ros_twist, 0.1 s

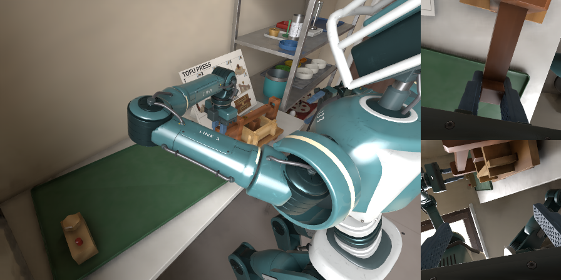R 305 -287 960, 15 94 -32, -2 -32 -95, 110. L 410 113 957, -1 1 -100, -100 -8 1, 24. Base. Camera -53 525 1448, 59 -48 -64, -61 -79 3

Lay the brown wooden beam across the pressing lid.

right_twist: {linear: {x: 0.000, y: 0.000, z: 0.000}, angular: {x: 0.00, y: 0.00, z: 0.00}}
right_gripper: {position: 0.110}
left_twist: {linear: {x: 0.001, y: -0.044, z: 0.000}, angular: {x: 0.00, y: 0.00, z: 0.00}}
left_gripper: {position: 0.000}
cmd_vel: {linear: {x: 0.000, y: 0.000}, angular: {z: 0.00}}
